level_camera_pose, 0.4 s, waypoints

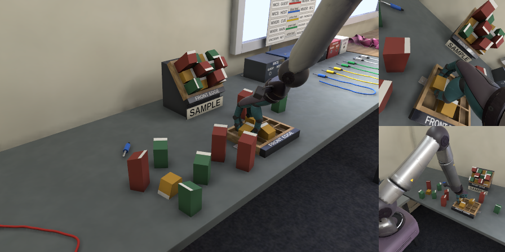R 178 454 846, -1 100 0, -67 -1 74, 35, tips 15 21 124, 24 71 125, 6 71 126, -10 43 56, -22 42 51. Base. Camera 502, 0 46 89, 100 0 0
R545614461499600500433499574035t500500500i500500500m500500500r500500500l500500500 B500500500

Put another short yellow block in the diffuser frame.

R544604460499600500433499574060t500489500i500514500m500514500r500499504l500499503
